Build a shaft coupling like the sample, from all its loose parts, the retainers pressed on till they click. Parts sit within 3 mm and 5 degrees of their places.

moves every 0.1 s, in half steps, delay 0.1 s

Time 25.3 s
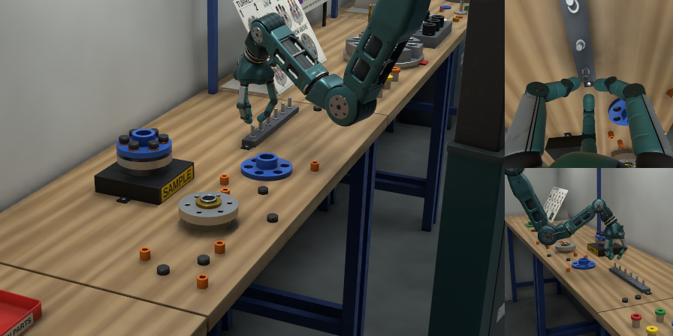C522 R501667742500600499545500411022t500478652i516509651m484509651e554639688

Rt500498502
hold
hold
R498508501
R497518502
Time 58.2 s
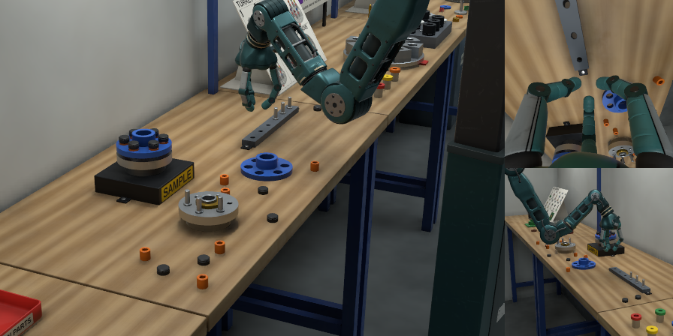C522 R504656740500600499543499410027t500478652i519511652m481511653e552637689

R537518600502516499500
R534522599502514499500
R531526599503514500500
R527528587503516500500
R522528571501514502500
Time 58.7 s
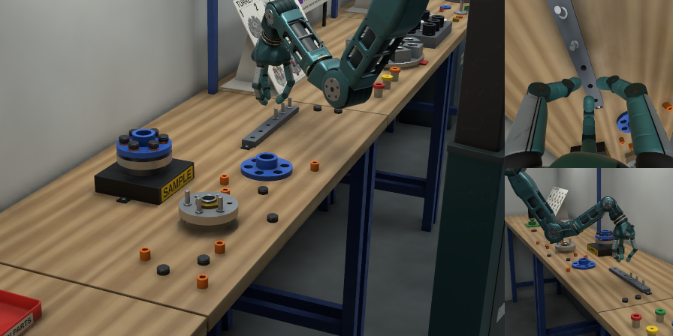C522 R513662766500600499530499405027t500478652i519511652m481511653e553633702

R515526546503512500500
R509522526503508500500
R503514510
hold
hold
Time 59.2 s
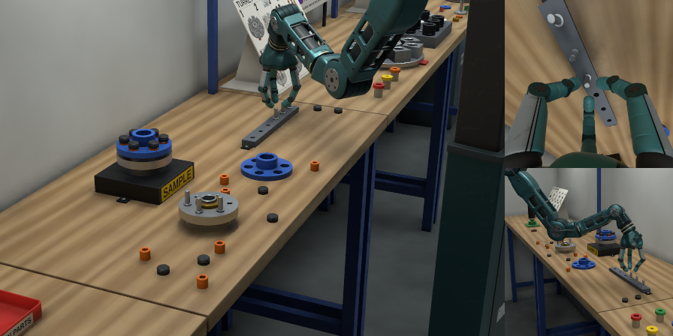C522 R517668778500600500521500402027t500478652i519511652m481511653e554630707

hold
hold
hold
R499508498
R497518500
R497524500
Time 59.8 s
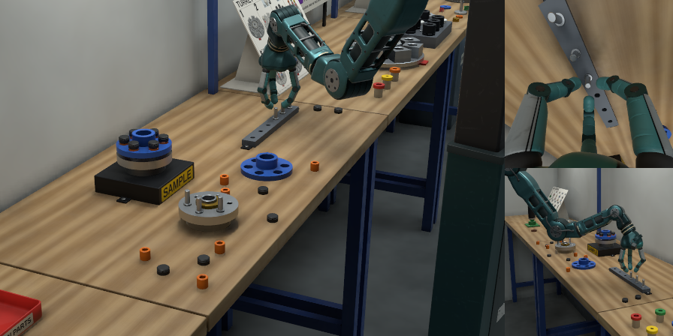C522 R517669778500600500521500402027t500478652i519511652m481511653e554630707

R498522501t500502500i498499500m503499500
R500516500t500504500i496497500m504497500
R500508500500502500500t500504500
Rt500504500i496497500m505497500
R500500500t500504500i495497500m505497500
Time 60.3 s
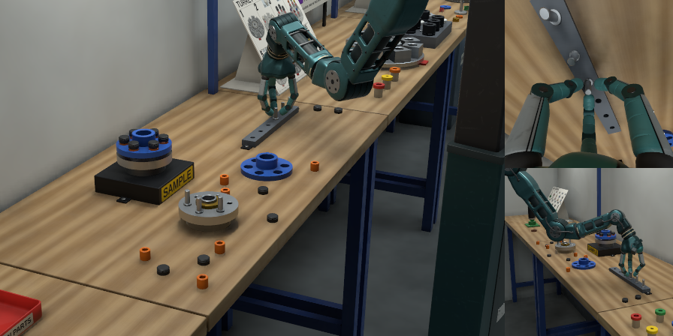C522 R516673778500600500521500402019t500482652i515509653m484509653e554631706

Rt500504500m505497500
Rt500504500i495497500m505497500
Rt500504501i495497500m505497500
Rt500504501i495497500m505497500
R500496500t500501500i498499499m503499499
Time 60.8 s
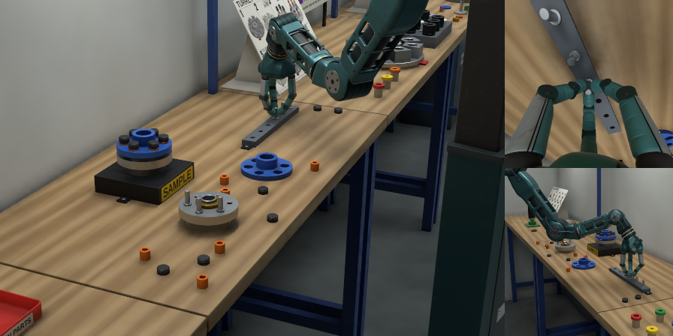C522 R517673778500600500520500402007t500487653i510506653m490506654e554631706

R500492500t500505496i492495494m508495494
R498486501t500510493i486492490m514492490
R498478501t500513492i483490488m517490488
R498470501i484491490
R500468500t500512494m516491490
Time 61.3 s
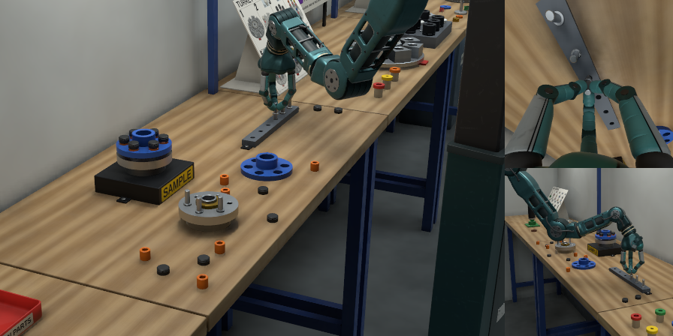C522 R516670778500600500520500402004t500488652i508505652m492505652e554630706

R500478500
hold
R498498501
hold
R499496496500498500500
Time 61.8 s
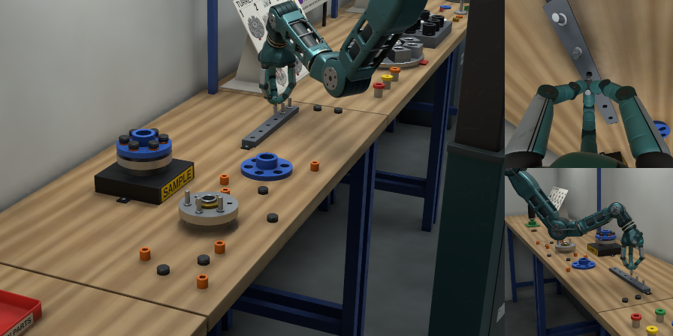C522 R516666778500600500520500402004t500488652i508505652m492505652e553630707

R496486478500496500500
R492476456500492500500
R485474426500488500500
R479478404500484500500
R477482392499484498500
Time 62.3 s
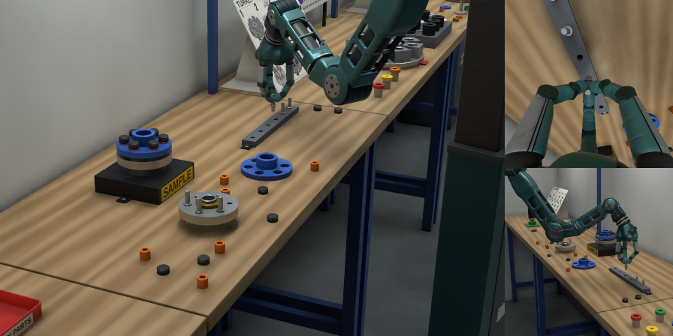C522 R514661766500600500527501404004t500488652i508505652m492505652e553632703

R481484390499484498500
R482488389497484500500
R482490389497484500500
R482492389497484500500
R482492389499484498500
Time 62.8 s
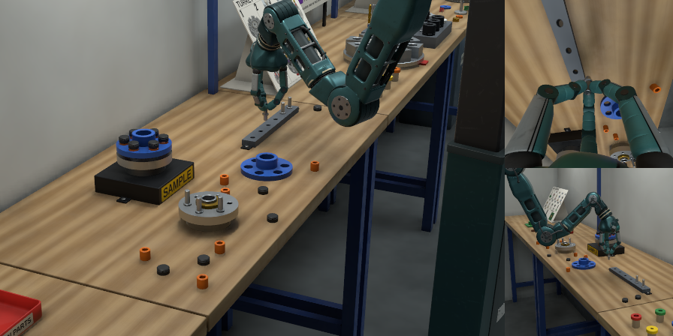C522 R509658737500600501541501409004t500488652i508505652m492505652e555639687

R479494388499484498500
R476496391497484500500t500513493i486491491m515490490
R476496391497484500500
R479498391498484501500
R481500390498484501500i486491491m515490490
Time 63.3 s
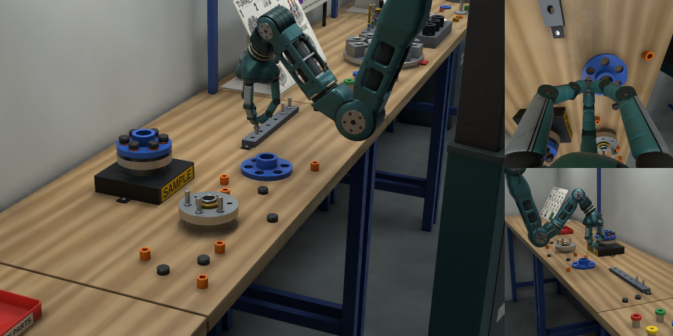C522 R503656708500600501554500416004t500488652i508505652m492505652e557642675

R479500388499484498500i486490491m515490490
R478500389499484498500i486490491m515490490
R478500389497484500500i486490491m515490490
R480502393498484501500i486490491m515490490
R481504394498484501500i486490491m515490490
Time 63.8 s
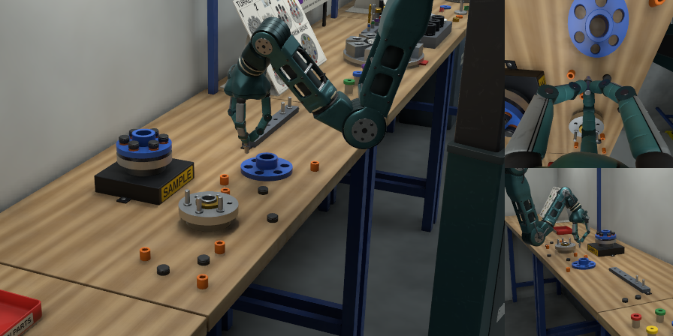C522 R497656679500600500566500425004t500488652i508505652m492505652e558643666

R480506395497484500500i486490491m515490490
R480506395499484498500i486490491m514490490
R479508394500484500500i486490491m514490490
R479510394498484501500i486490491m514489490
R481512404497484500500i487490491m514489490
